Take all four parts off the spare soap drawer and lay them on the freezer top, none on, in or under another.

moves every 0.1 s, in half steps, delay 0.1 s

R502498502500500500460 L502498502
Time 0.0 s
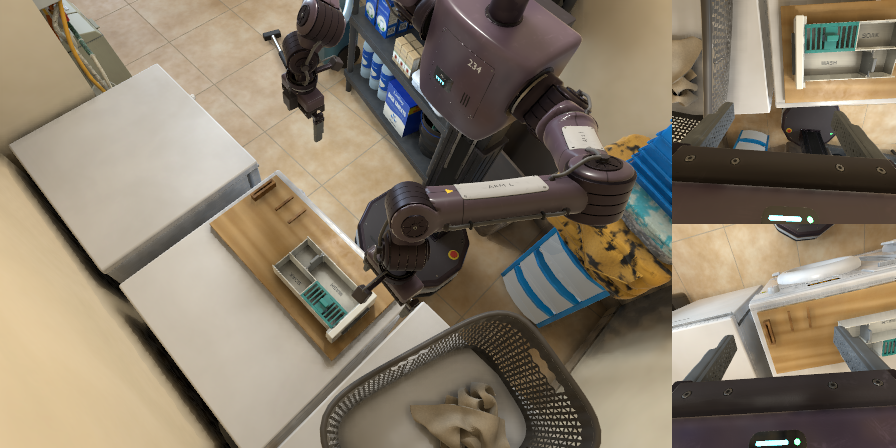C563 R484706428500600500558500418110e496619501 L529709320500600500442500582110e601633338

R498498510500496500460 L509496509
R495498519500488500460 L517492521e512486504
R491498531500482500500 L525486532e521474507
R486498538500478500500 L532482542e527472510
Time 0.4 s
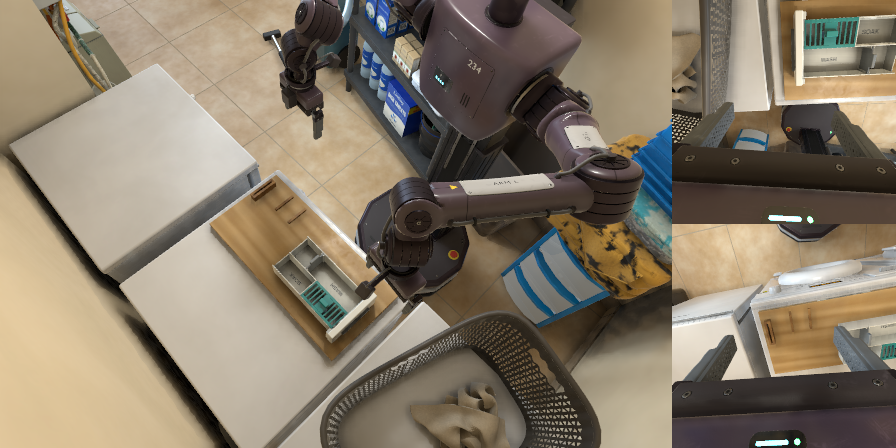C563 R482706430500600500563500422110e497619502 L531708323500600500442500582110e603631338

R481498544500472500460 L535482548e531472511
R478500549500468500460 L538482553e535474512
R477502553500466502465 L544480556
R477500553500466502500 L547476558e543480511
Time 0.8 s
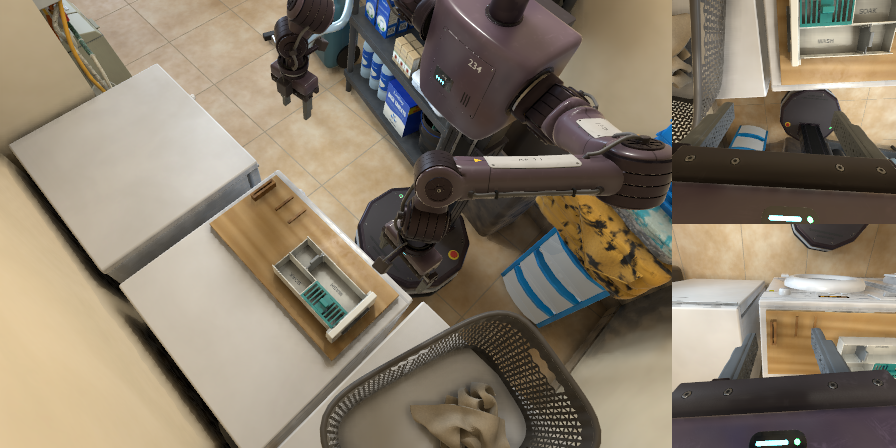C563 R478706440500600500578500438053e498619510 L539704333500600500442500582110e612625340

R479496553500466500500 L549474561e542476515
R479496553500466500500 L549474563
R480498551500466500500 L545474558
R480498549500466500500 L540478551
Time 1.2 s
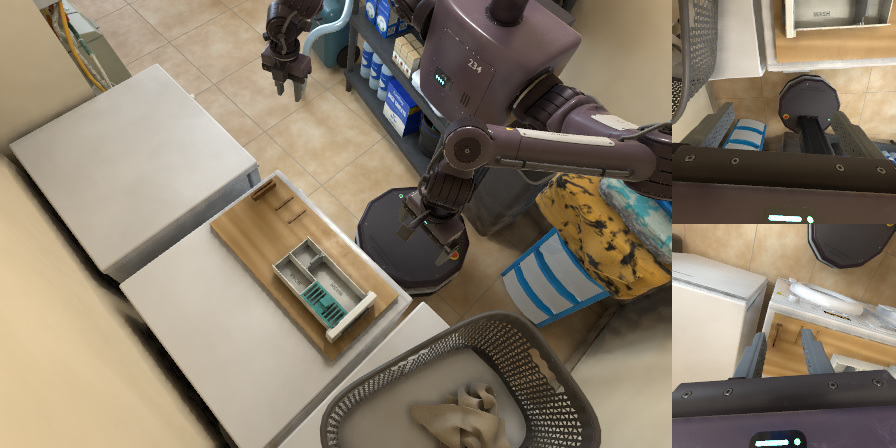C563 R472706452500600499592500460039e500621519 L549699346500600500442500582110e623622342

R481500544502470500500e516490517 L533482544e521494505
R482500536502474502500 L530484537
R487498530500480502500 L525486530
R492500525500484500500 L522488526
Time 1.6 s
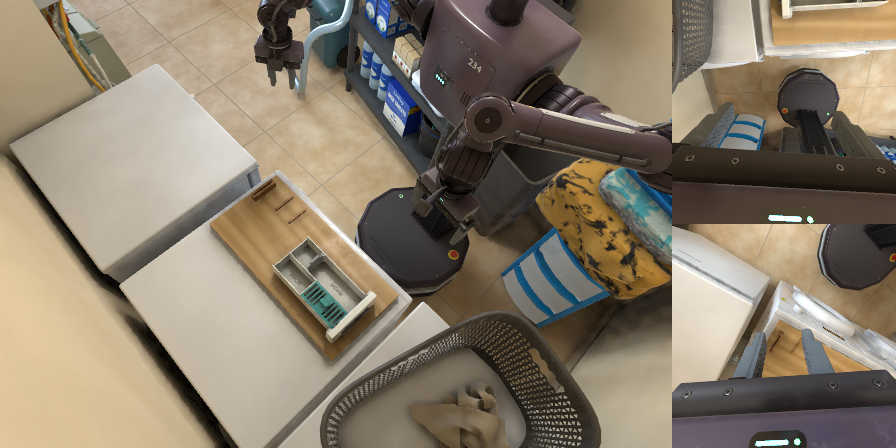C563 R468706460500600499598500482039e503620525 L556695355500600500442500582110e629621343

R495500517500490500500 L516492517
L507496507
hold
hold
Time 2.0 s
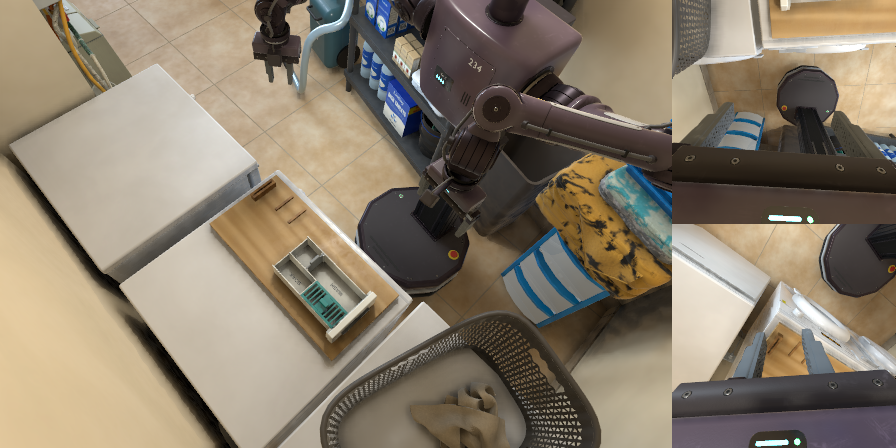C563 R467706463500600499599500488039e504621527 L558693358500600500442500582110e631622343

R502498500
hold
L504498503
R504496503 L506498503
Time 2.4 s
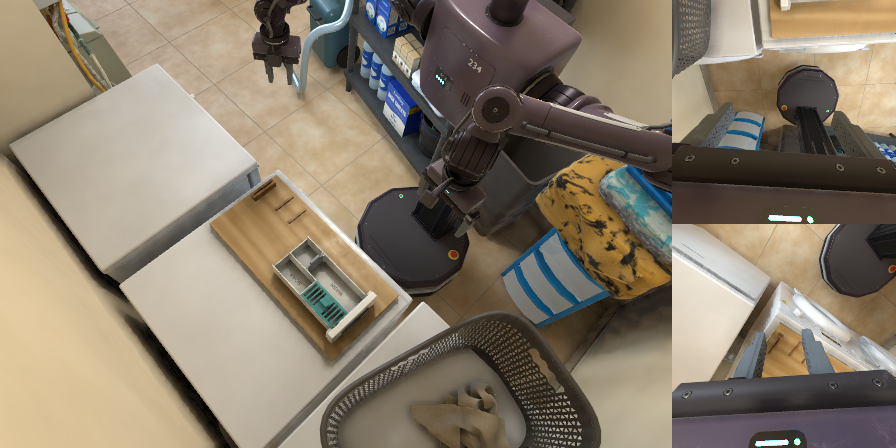C563 R467706463500600499599500487039e504621527 L558694358500600500442500582110e631621343

L506498503
hold
hold
hold
B501500503
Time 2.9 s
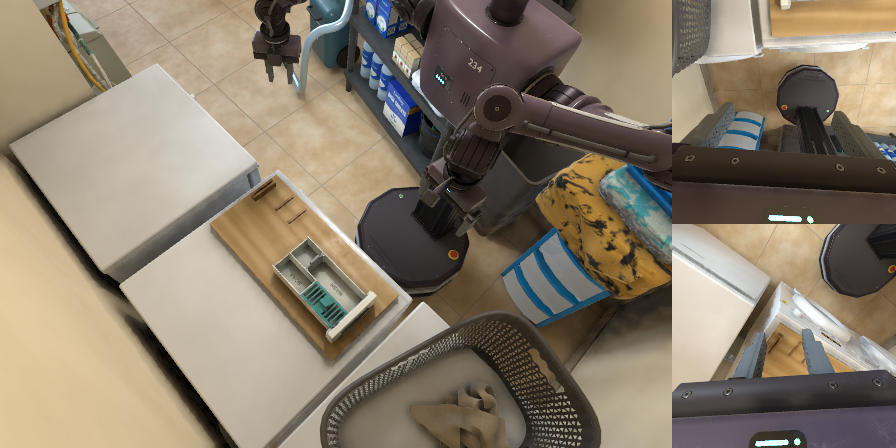C563 R467706463500600499599500487039e504621528 L558693359500600500442500582110e632622343

B502500511
B505499521
B507499531
B509499541
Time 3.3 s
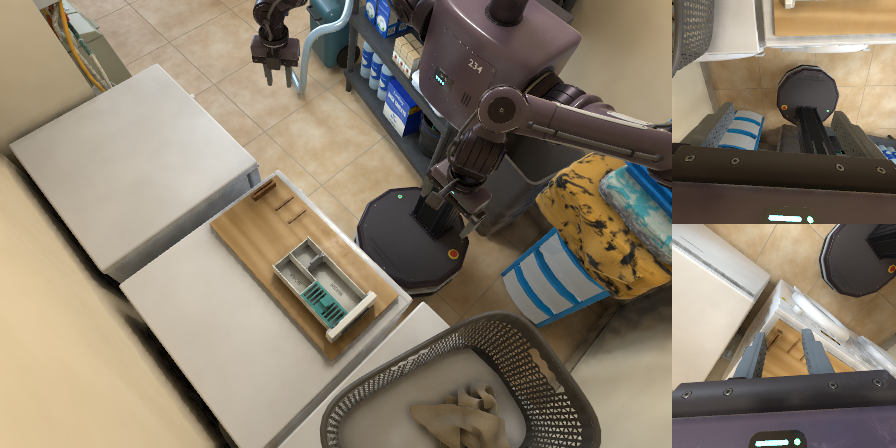C563 R466706459500600499600500491039e501621524 L561693357500600500440500580110e634622344

B511499550
B514499558
B515499565
B516498570
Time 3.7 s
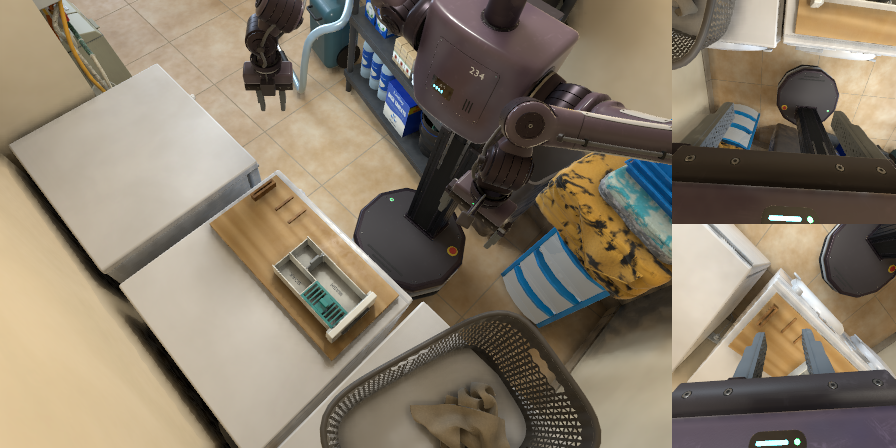C563 R463706436500600499600500505039e488621505 L572693349500600500429500570110e647622347

B516498574
B517499576
B518499578
B518499577
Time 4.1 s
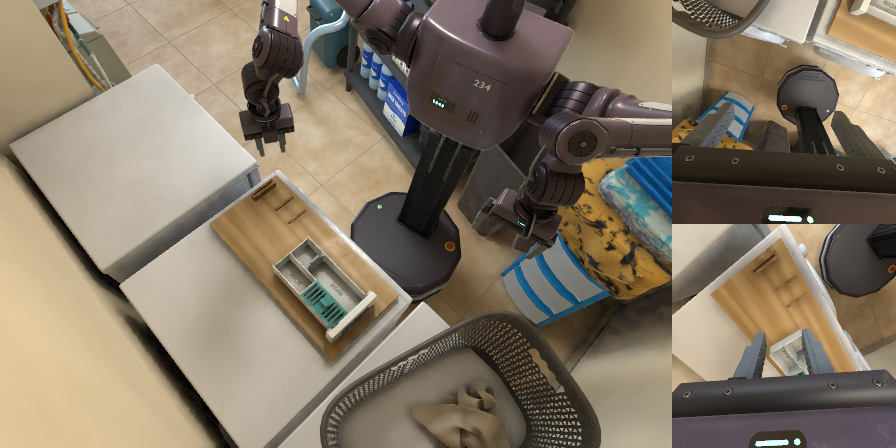C563 R465706401500600499596500528039e475621475 L591693342500600500415500552110e665622357

B517499576
R504498503 B516499573
B515498568
B514498562
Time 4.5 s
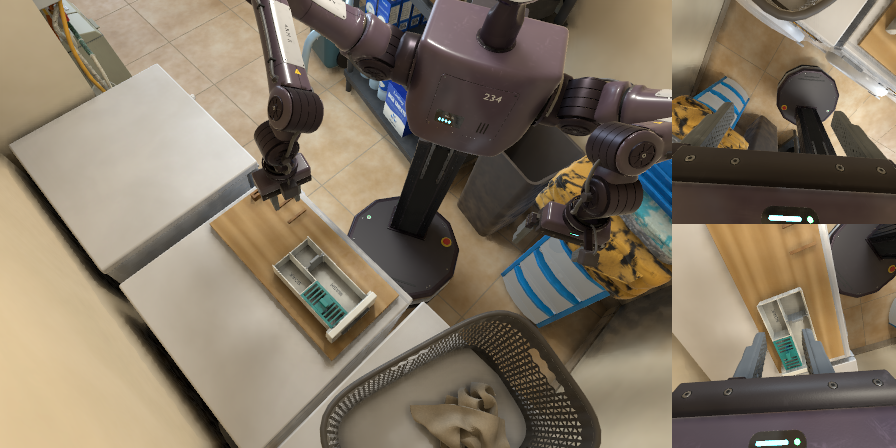C563 R476706367500600500587500549039e468621441 L613693338500600500405500531110e680622370

B513499555
B511499547
B508499538
B506499528
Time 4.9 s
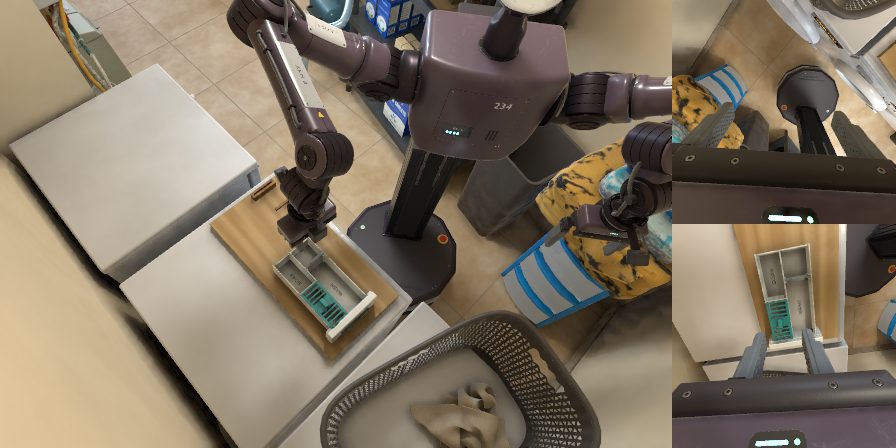C563 R489706344500600499577500564039e468621415 L628693339500600500401500514110e690622382

B504500518
B502500508
hold
hold
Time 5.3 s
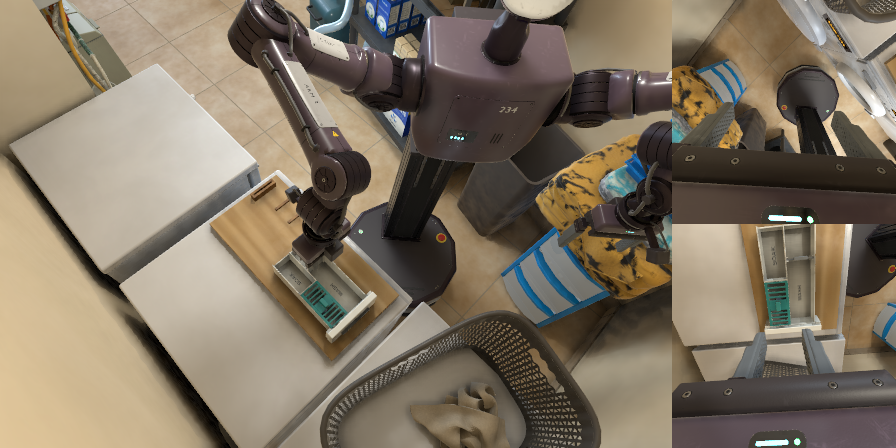C563 R495706336500600499573500568039e469621406 L634693340500600500400500508110e693622387

hold
hold
hold
hold
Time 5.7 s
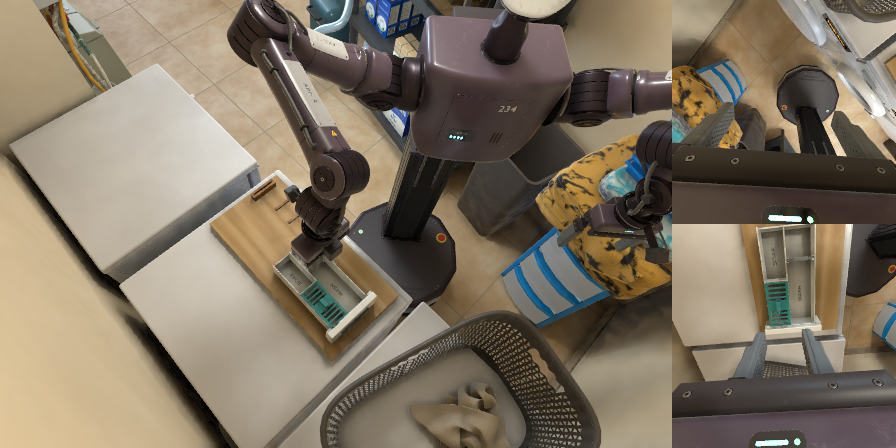C563 R495706337500600499573500568039e469621406 L634693340500600500400500508110e692622386

hold
hold
R500502502 L500502502
R500512502e503512494 L500512502e497512495
R502526502e503526496 L502526502e496526497
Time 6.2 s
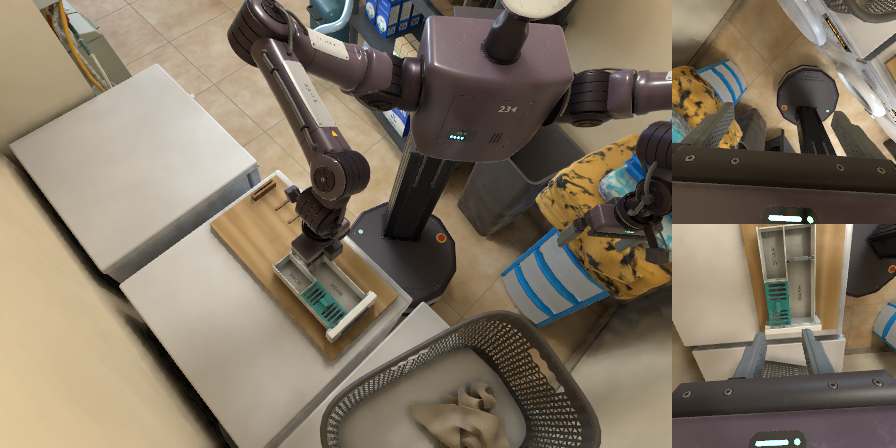C563 R495706336500600499573500568039e469621406 L634694340500600500400500508110e692622386

R502538502e503538496 L502538502e498538498
R502546502e501544494 L502548502e499544496
R499550504e499546494 L501550504e499546494
R500542502e501542494 L501544504e499542496
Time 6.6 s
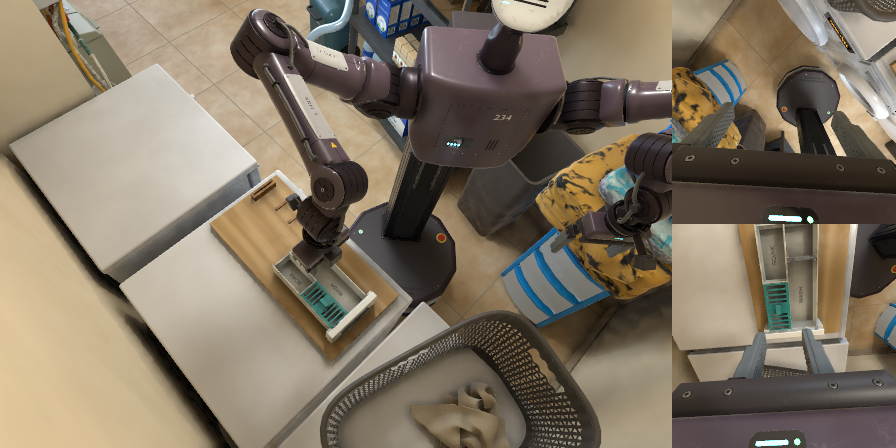C563 R495715336500600499573500568039e469629406 L634702340500600500400500508110e693630386

R502540502e503540494 L500540502e499540496
R501538504e503538496 L502538502e497540495
R501536504e503538496 L502536502e496538497
R502536502e503538496 L502538502e496538497
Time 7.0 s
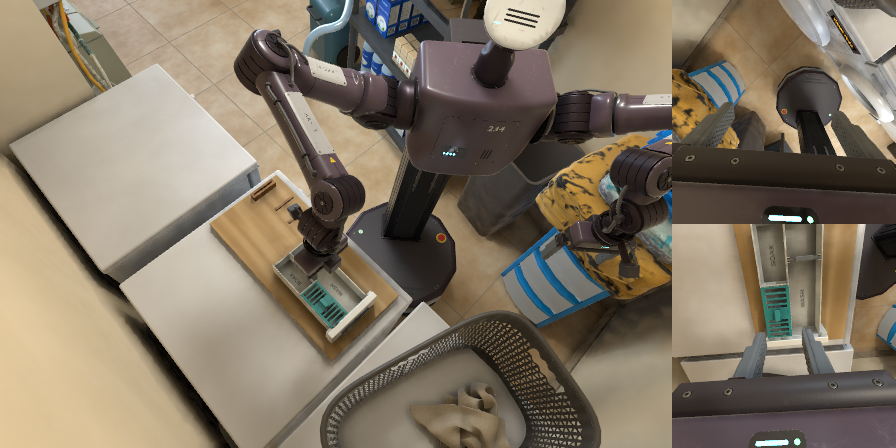C563 R495724336500600499573500568039e469638406 L634712340500600500400500508110e693639386

R500538502e503540494 L500538502e496538497
R500538502e503540494 L500538502e496540497
R502534502e505538497 L502534502e496538499
R502520502e504528499 L502522502e496528499
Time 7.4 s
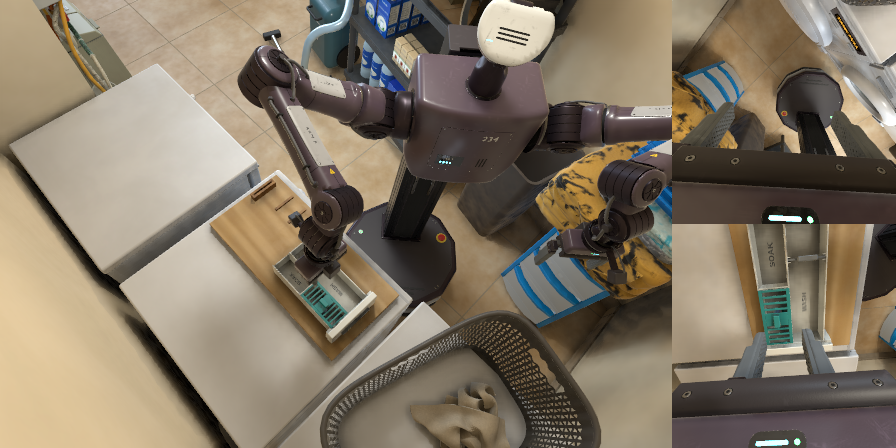C563 R495733336500600499573500568039e469647406 L634721340500600500400500508110e693648386

hold
hold
hold
hold
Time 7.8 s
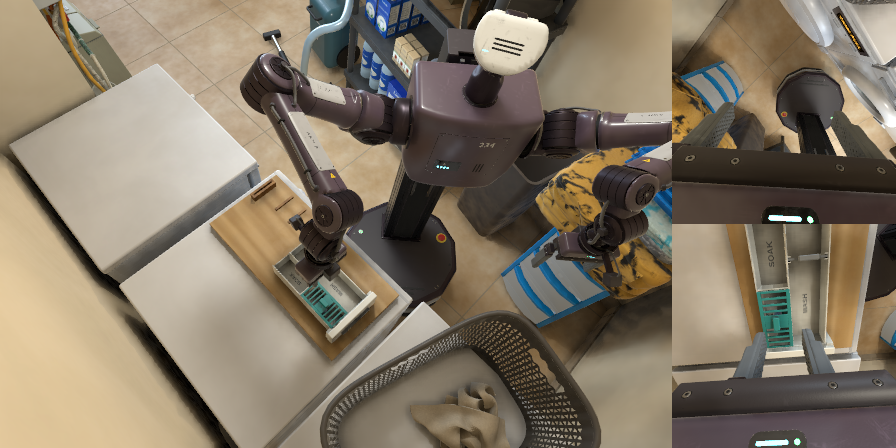C563 R495736336500600499573500568039e469651406 L634723340500600500400500508110e692651386

hold
R503518494500500500490
R504538486
R505552479
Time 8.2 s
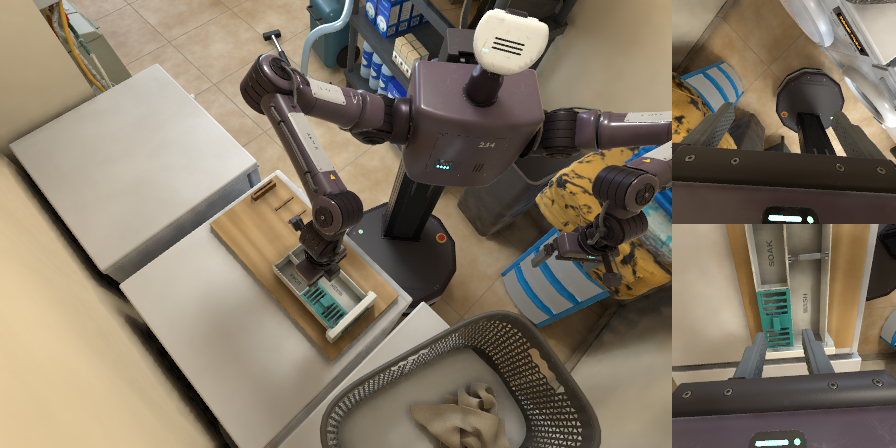C563 R495737336501600499573500568039e469651405 L634723340500600500400500508110e692651386

R506562473500500502500
R508570475
R507572481500498500500
R504566490
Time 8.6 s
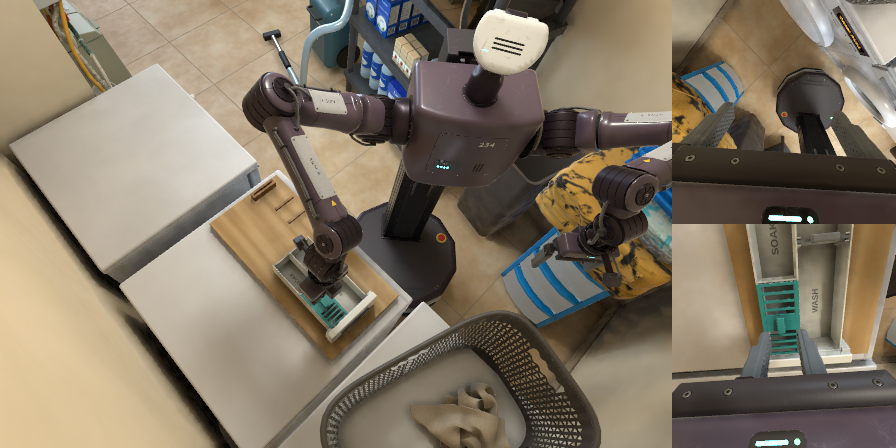C563 R496751330500600500573500568029e471654396 L634723339500600500400500508110e692651386

R500558498
R500544502
R500532502
R500516502
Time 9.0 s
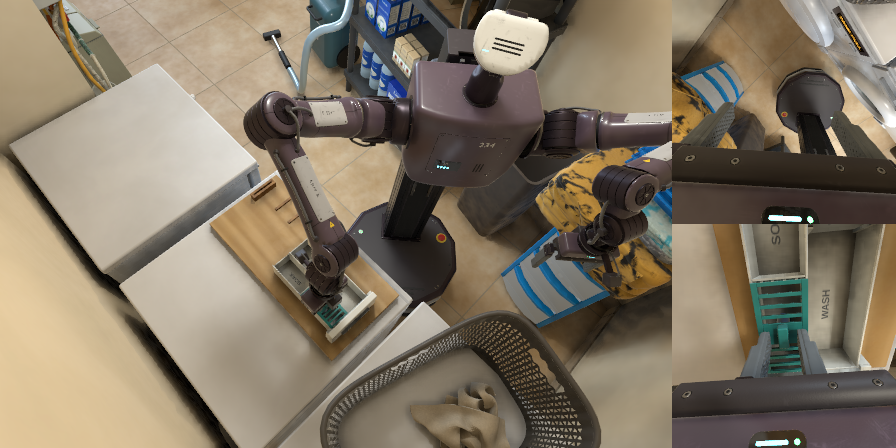C563 R497764329500600500572500569029e471659390 L634723340500600500400500508110e692652386

R502504502
hold
hold
R502502502500500500471
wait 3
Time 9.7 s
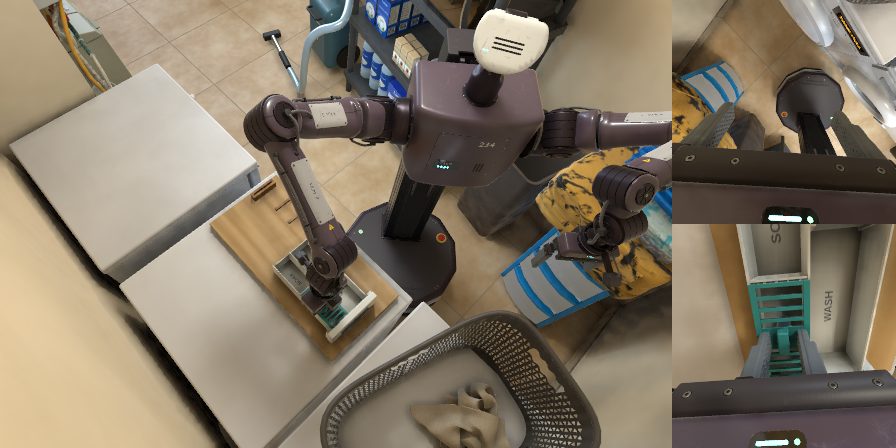C563 R497766329500600500573500569029e471660389 L634723340500600500400500508110e692652386

hold
hold
hold
hold
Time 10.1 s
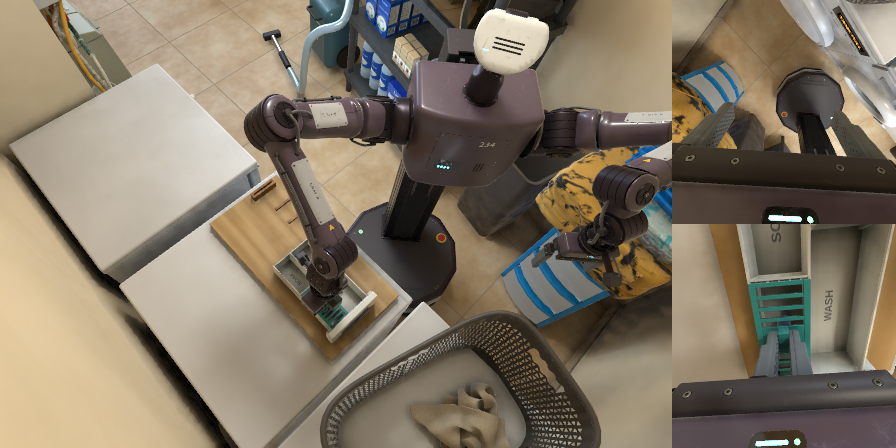C563 R497766328500600500573501569011e471660389 L634723340500600500400500508110e692652386

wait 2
R499498504
R499496504
R500492502
R500488502
R502486502 L501498504
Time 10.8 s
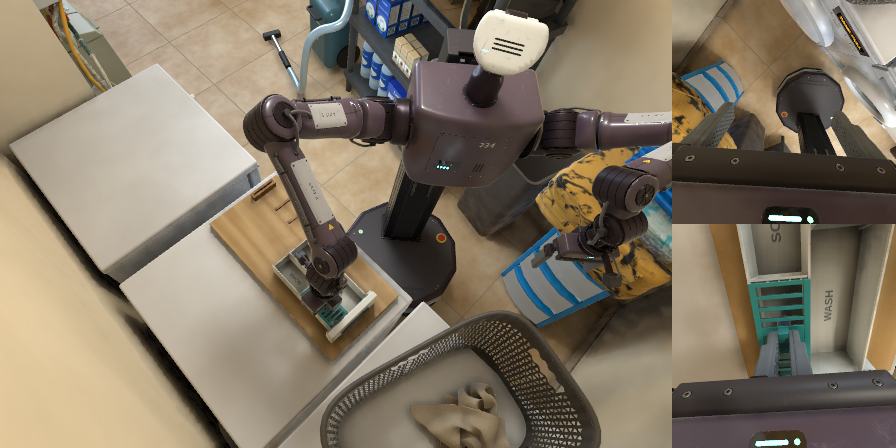C563 R497766328500600500573501569011e471660390 L634723339500600500400500508110e692652386

R502486502
R501486504
R501486504
hold
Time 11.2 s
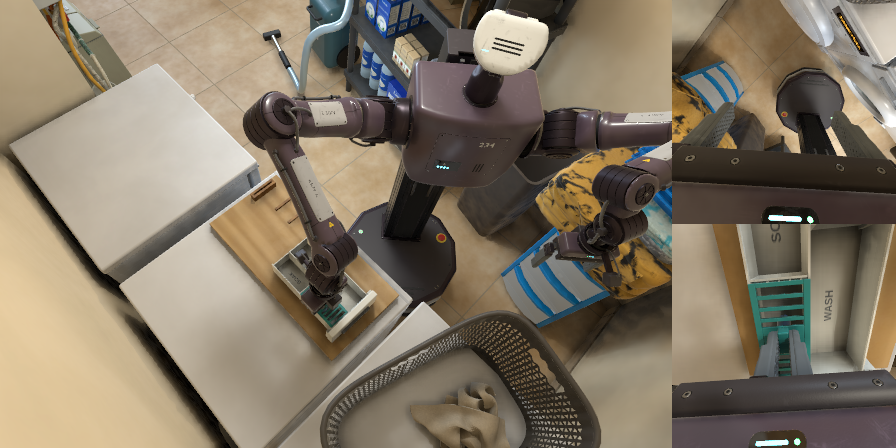C563 R497764329500600499573501569011e471659391 L634723340500600500400500508110e693652386

hold
hold
R500500502502500500500 L481502507496506501460
R500502502 L459506514493512503460
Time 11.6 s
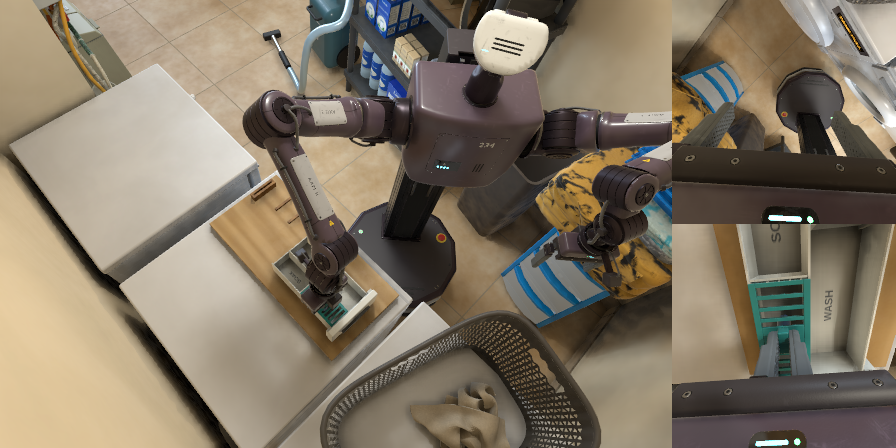C563 R497763329500600499573501569011e471658391 L634723340500600500400500508110e693652386

R499504504 L443508517489516504460
R499506504 L430510519487520504460
R500506502 L420514520485524506460e471484479
R500504502 L411518522485528508460
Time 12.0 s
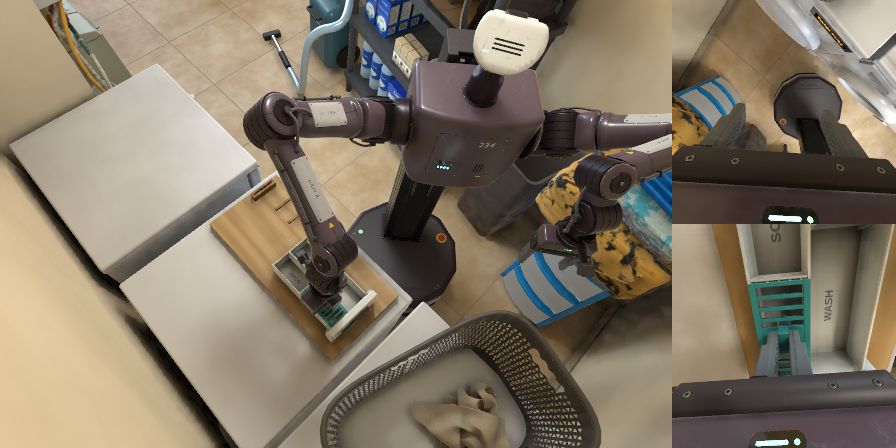C563 R497765329500600500573500569011e471659390 L622725343497600493402499520077e690650383

R502504502 L407518526485530508460
L404518527483530507460e449478467
R502500502 L403516525482530509460
L401514523484528510471e434490455
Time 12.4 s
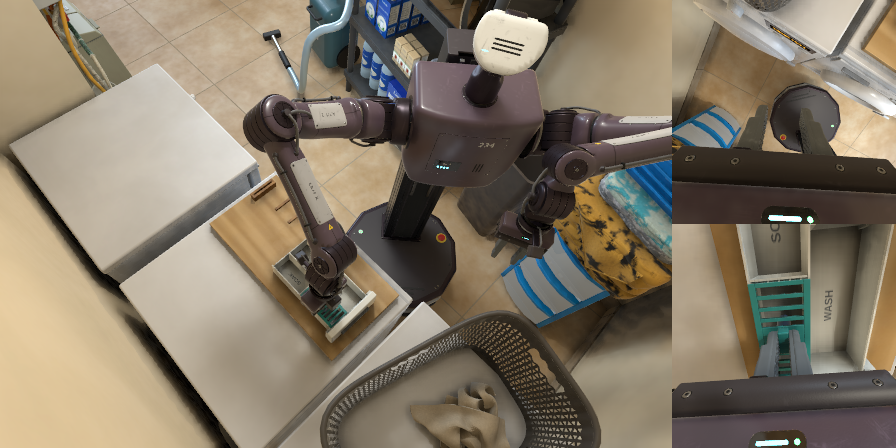C563 R496766329500600500573500569011e471660390 L601729347490598482409498541029e680645377

L399516520485526508500e430522422
L396518520484524510500e422548404
L397520514488520512500e419554414
L397520508490516513500e415544436
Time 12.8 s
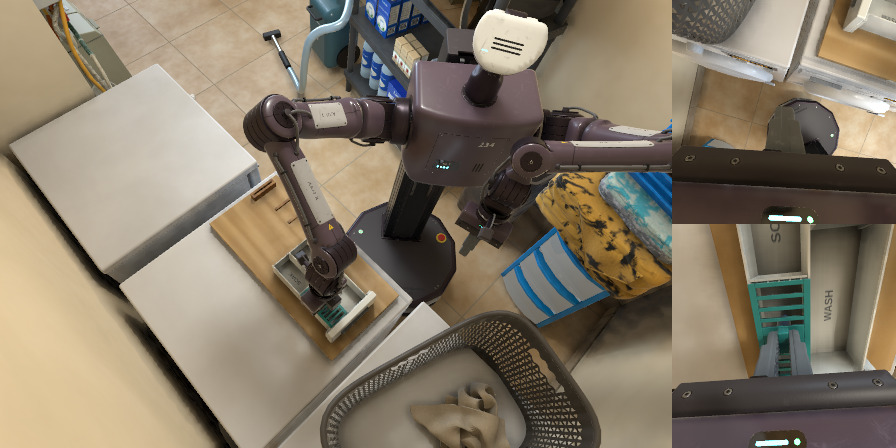C563 R496766329500600500573500569011e471660389 L579733352480594474419499559000e664649362

L400520506492512513500
L402522504494510513500
L404524505494510513500
L404522505494510515500
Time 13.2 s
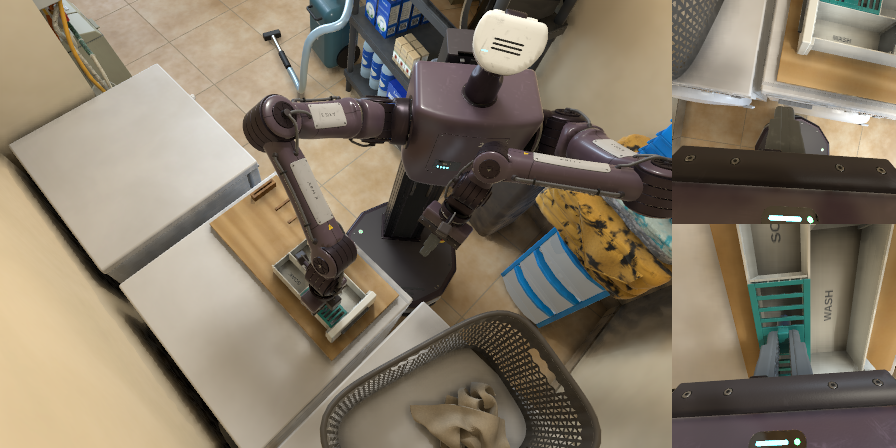C563 R496766329500600500573500569011e471660389 L556738353469591471426496567000e645655352

L402522503492510515500e428518493
L403524501492510513500
L401522498494510513500
L404522493494508513500e439550490
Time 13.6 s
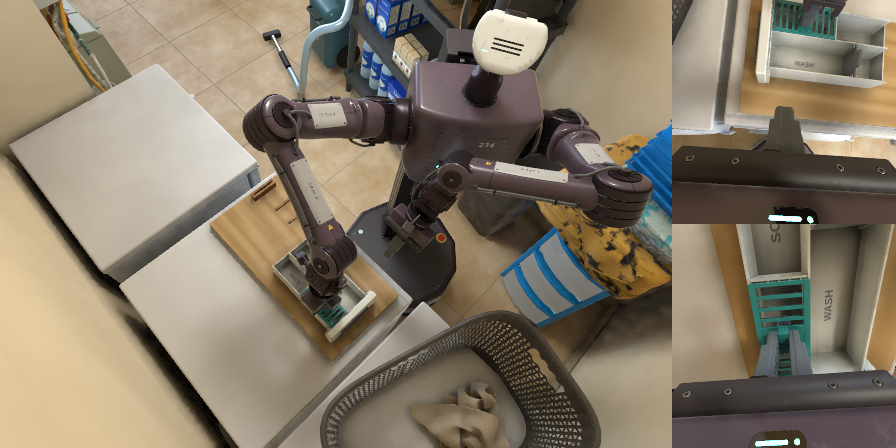C563 R496766329500600500573500569011e471660389 L534744354458585469432492573000e628660350

L415534484494506511500
L430550481495506507500e456578485
L450556482e469592481
L468554483e478576486
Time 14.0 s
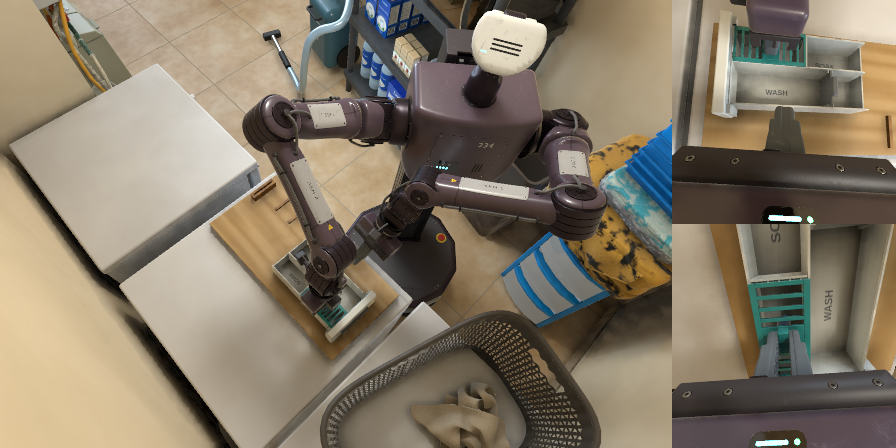C563 R496766329500600500573500569011e471660390 L514752352450581469436490576000e615673348

L478542484e485556494
L485532492e490548496
L495518495
L500504498
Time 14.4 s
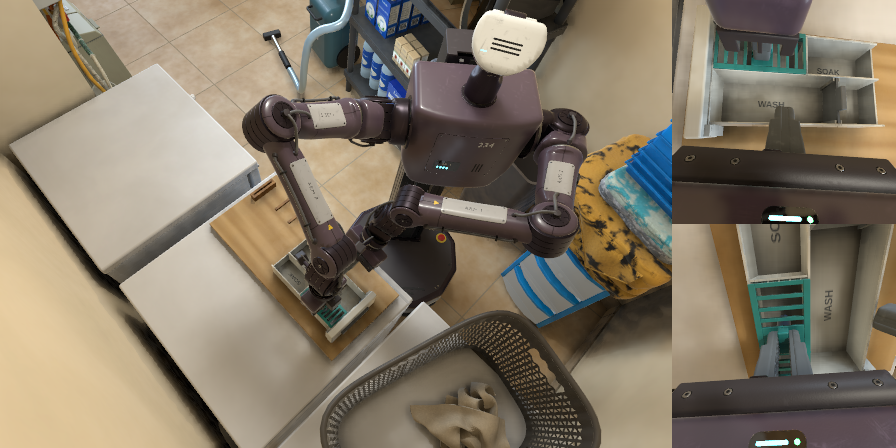C563 R496766329500600500573500569011e471660389 L508762349450581469437490577000e611687346

hold
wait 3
L504498499
hold
hold
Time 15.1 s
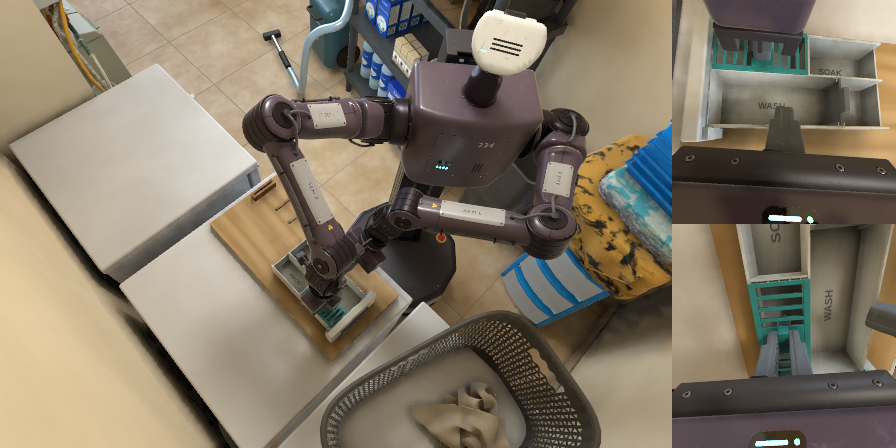C563 R496766329500600500573500569011e471660389 L508763348450581469437490577000e611688346

L502498502
hold
L500500502
L492510497
L487524494
L481530493500500502500e488536502
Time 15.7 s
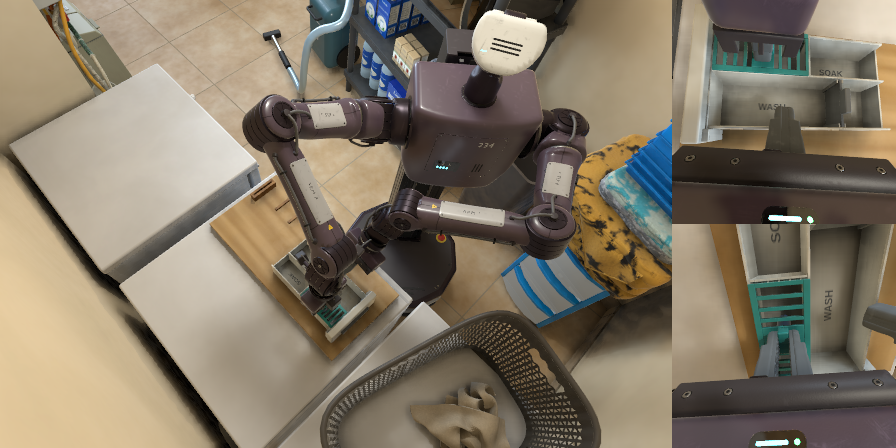C563 R496766329500600500573500569011e471660389 L507764347450581469437490577000e610688346

L479532491e489548502
L482534489
L481534491
L483530493
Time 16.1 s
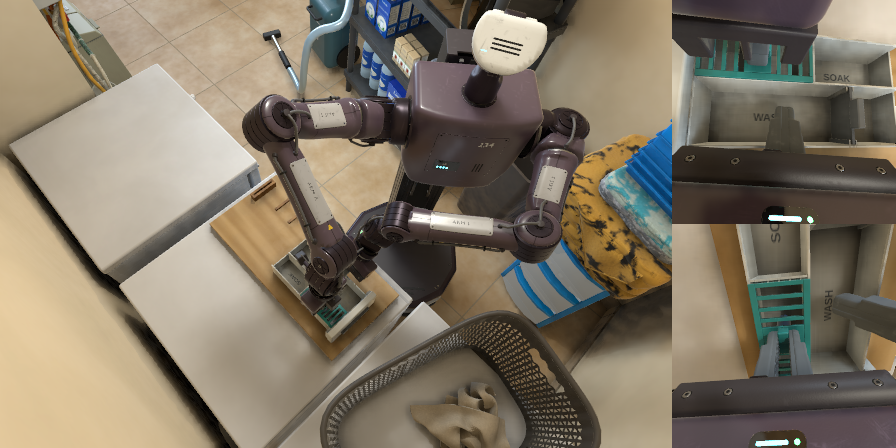C563 R496766329500600500573500569011e471660389 L502771345449580469437490577000e608696347

L485526494e489528506
L491522494
L497518495e500528502
L500514498
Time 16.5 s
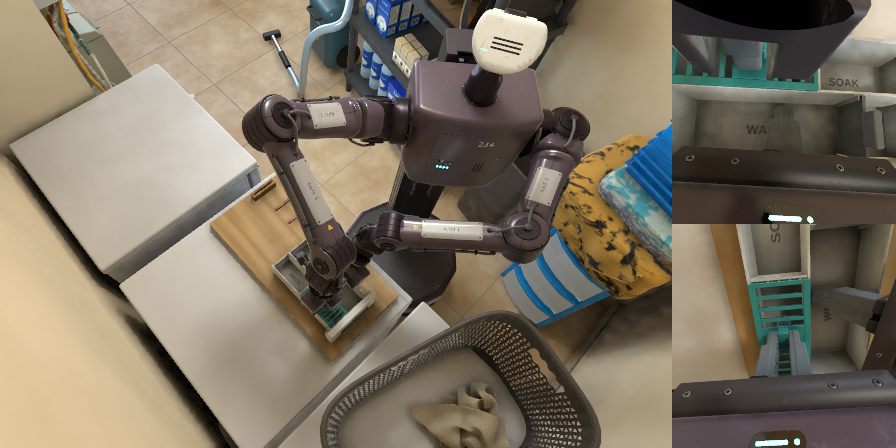C563 R496766329500600500573500569011e471659389 L498778343449580469437490577000e605701349

L500514500502500500500
hold
hold
R504496503
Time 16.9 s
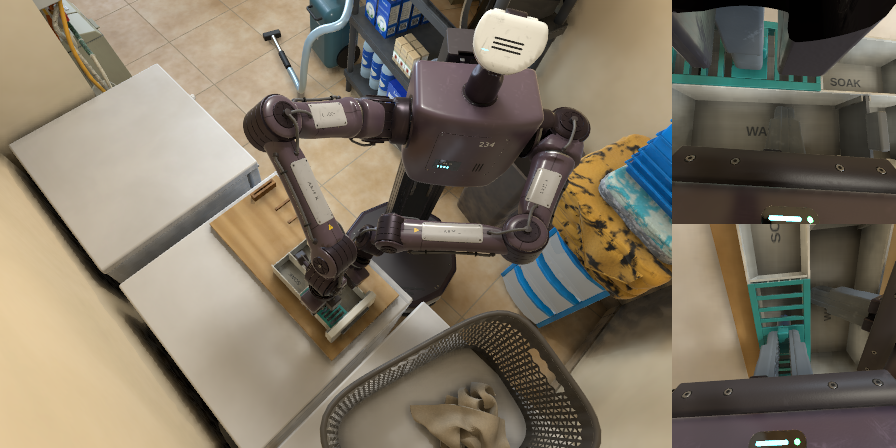C563 R496766329500600500573500569011e471660389 L498778343449580469437489577000e605704349

R504492503
R504488503
R502486502
R502488502
R500490500
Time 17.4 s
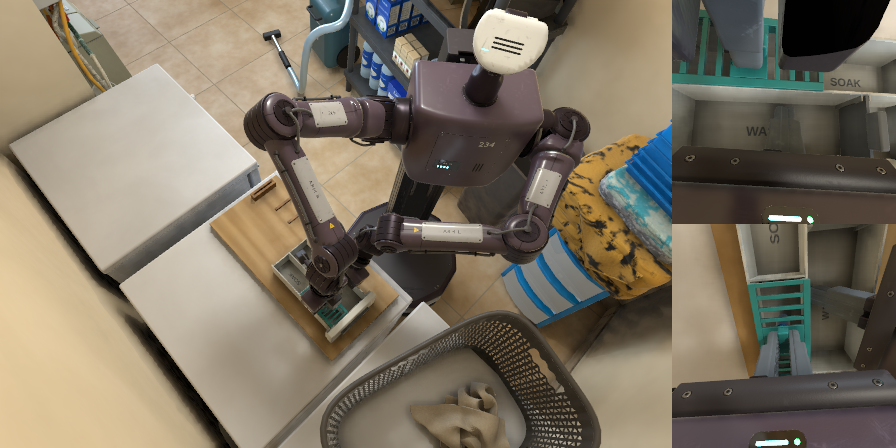C563 R497765329500600500573500569011e471659390 L498778343449580469437489577000e605704349

R500492500
R502492500
R502492500
R502492500
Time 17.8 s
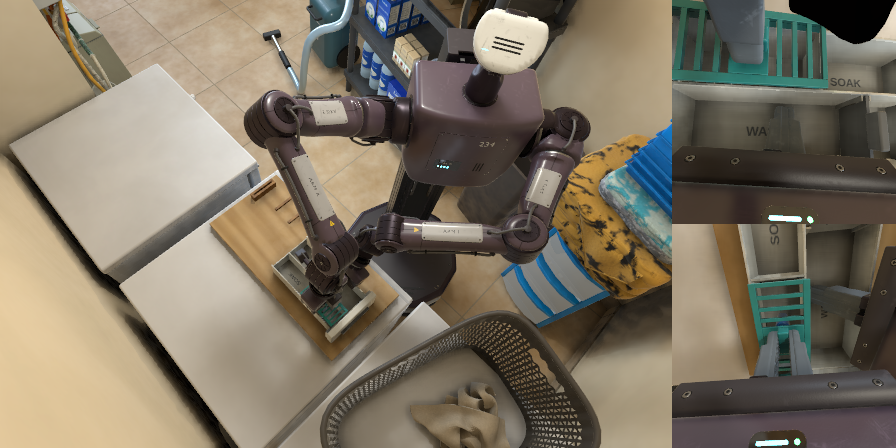C563 R497763329500600500573500569011e471658390 L498778343449580469437489577000e605704349

hold
hold
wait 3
R500500498
hold
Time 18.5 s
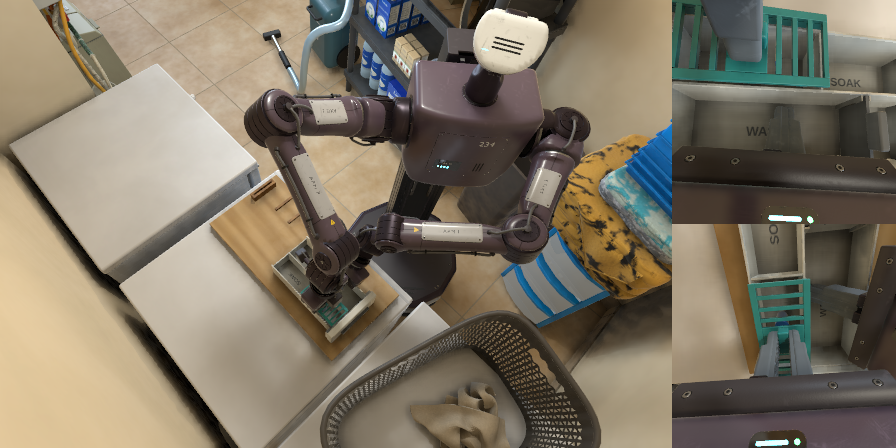C563 R497762329500600500573500569011e472658391 L498778343449580469437489577000e605704349

hold
hold
R498486500
R494470501
R484464510
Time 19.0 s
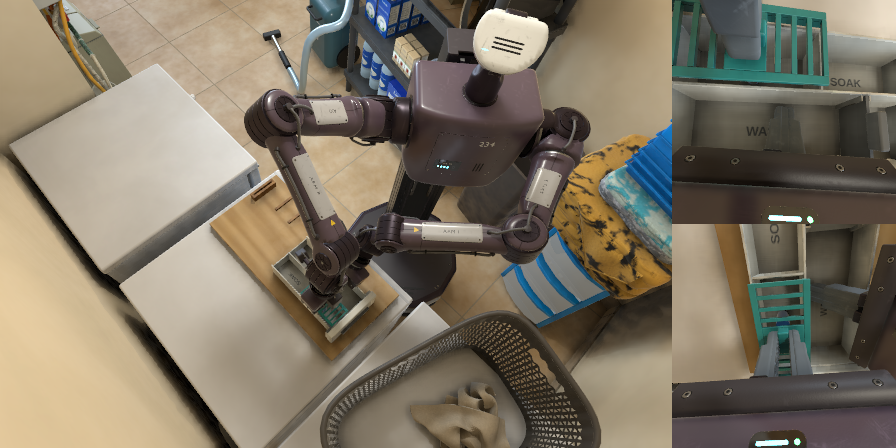C563 R497761328500600500573500569011e472658391 L498778343449580469437489577000e605704349

R474468522
R462476534
R452486545
R445494554
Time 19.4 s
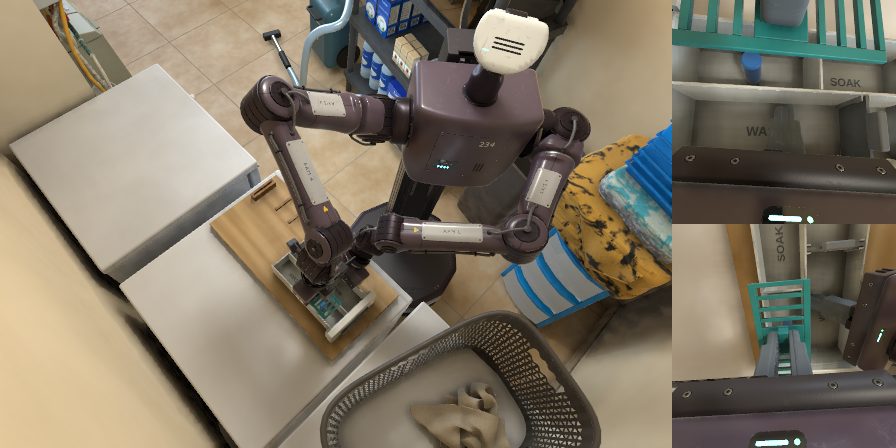C563 R491754333500600500573500569011e469656398 L498778343449580469437489577000e605704349

R440500559
R435502563e472520572
R433500566500500500500e486504575
R430500568e496494576
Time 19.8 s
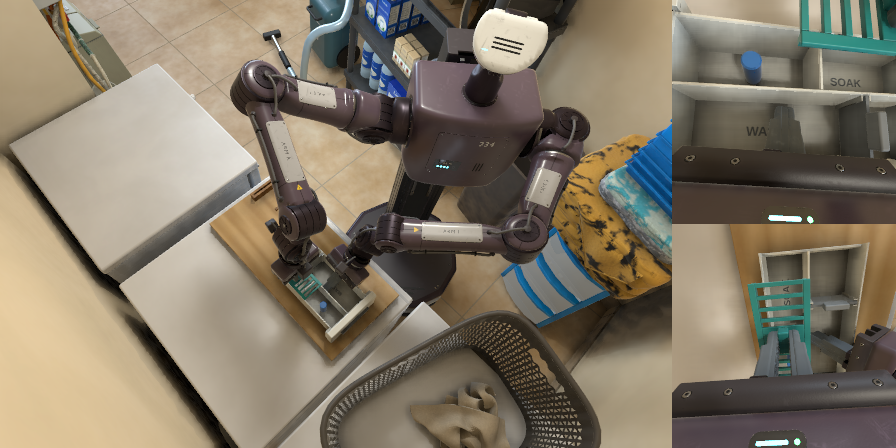C563 R478754345500600500572500569011e461661414 L498778343449580469437489577000e605704349

R428500569
R430500570e505496570
R432500568
R432498570
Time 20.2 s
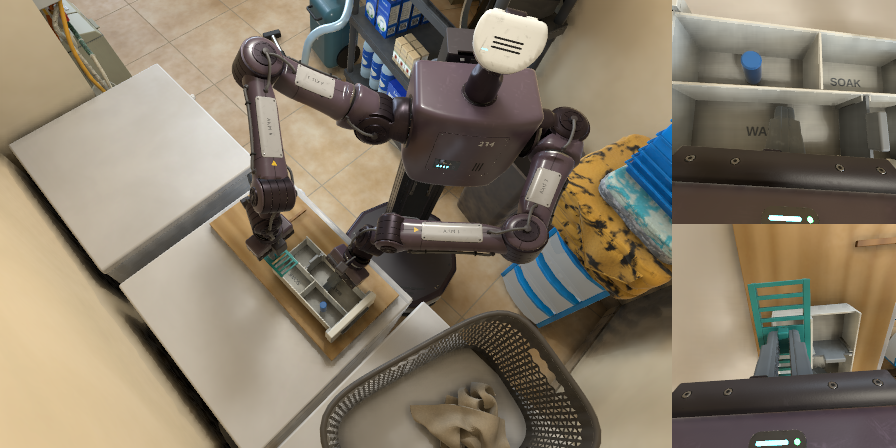C563 R462754360501600499572500569011e461661431 L498778343449580469437489577000e605704348

R430498570
R428502569
R430506568
R432510568
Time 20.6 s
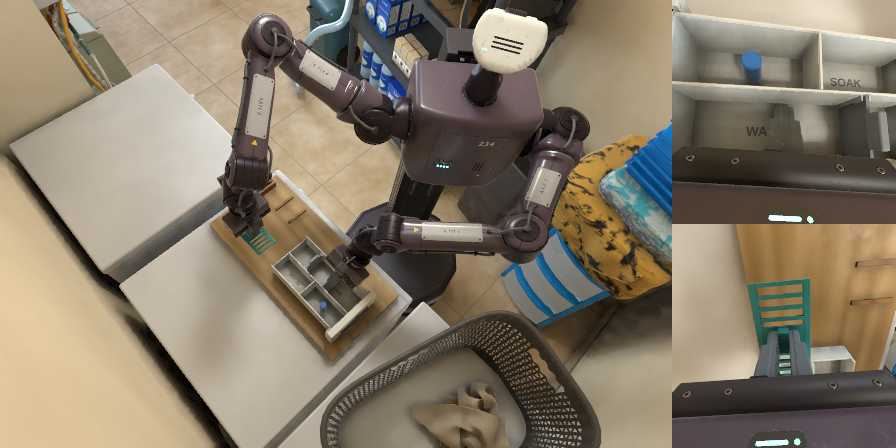C563 R447754375500600500573500569011e466656442 L498778343449580469437489577000e605704348

R434512570
R436514573
R438516573
R437516575
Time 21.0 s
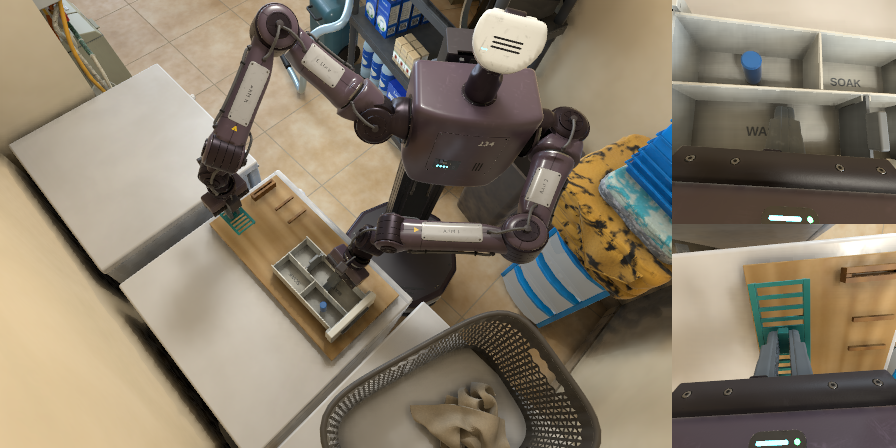C563 R432757391501600500572500569011e469654448 L498778343449580469437489577000e605704348

R438516573
R438516573
R438516573
R438514573
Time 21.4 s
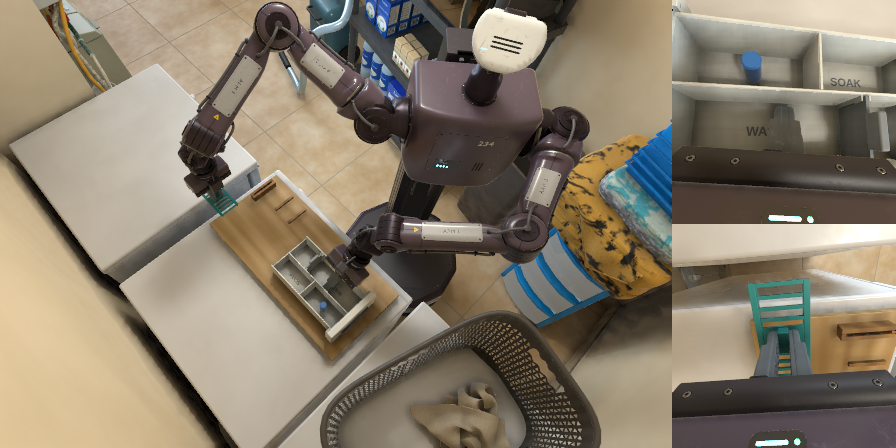C563 R418761407500600500573500569011e470654449 L498778343449580469437489577000e605704348

R439514575
R440514573
R440514569
R440518569
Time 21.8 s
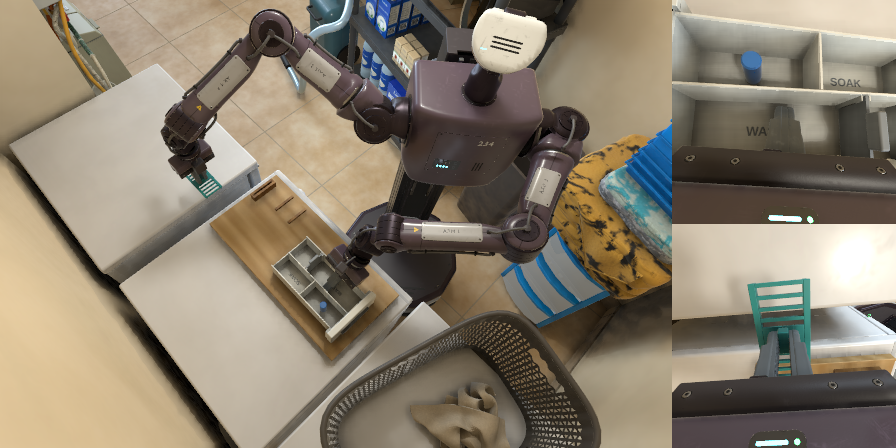C563 R404764424501600500573500569011e467657448 L498778343449580469437489577000e605704348

R442520570
R445524562500500502500
R454532549
R468542535
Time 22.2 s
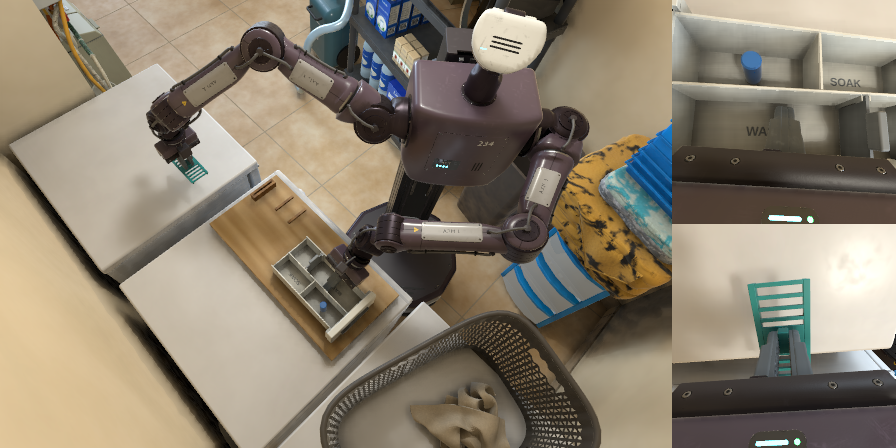C563 R391769438500600499573500569011e462665446 L498778343449580469437489577000e606704348

R482548521
R494546509
R501542504
R504534503
